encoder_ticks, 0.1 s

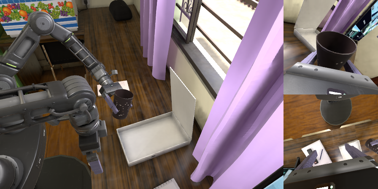R joints 0 3 13 105 -21 78 19, 434 -198 1067, 0 0 -100, 0 100 0, 110. L joints 22 39 -1 109 71 56 54, 557 112 884, 37 -86 -35, -79 -49 37, 87. Torso joints 530. Camera 505 -502 1623, 16 67 -72, 97 -23 1
2047,2083,2201,3242,1813,2933,2264,110,2295,2490,2040,3284,2857,2680,2660,87,530

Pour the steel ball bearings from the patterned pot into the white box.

2047,2083,2201,3242,1813,2933,2264,110,2268,2514,2068,3281,2923,2647,2736,77,530
